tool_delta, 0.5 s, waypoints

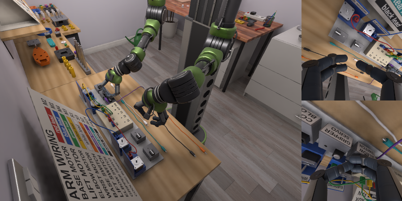R -225 655 702, -35 83 -43, 93 24 -29, 0, tips 0 -4 128, 12 4 129, -12 4 130. L 4 523 434, -15 98 9, -89 -18 42, 17, tips 0 18 130, 12 -17 130, -12 -16 130. Base. Camera 1502, 1 70 72, 100 -2 0

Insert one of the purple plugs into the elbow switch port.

R506502506500500500501t500500500i500500501m500499500 L500500500500500500501t500500500i500500500m500500499 B500500500
